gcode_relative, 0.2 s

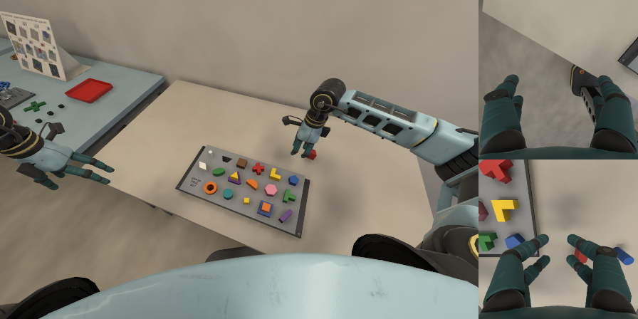R 448 -274 91, 0 1 -100, 88 -47 0, 26, tips 19 -21 131, 19 21 131, -19 21 131, -19 -21 131. L 377 398 165, 0 0 -100, 0 -100 0, 112, tips 19 66 131, 19 -66 131, -19 -66 131, -19 66 131. Base. Camera 123 -9 560, 55 -7 -83, -13 -99 0

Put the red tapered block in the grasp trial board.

T1 G91 G1 X5.6 Y-42.7 Z-8.0 A0.0 B0.1 C-3.9 S25.7
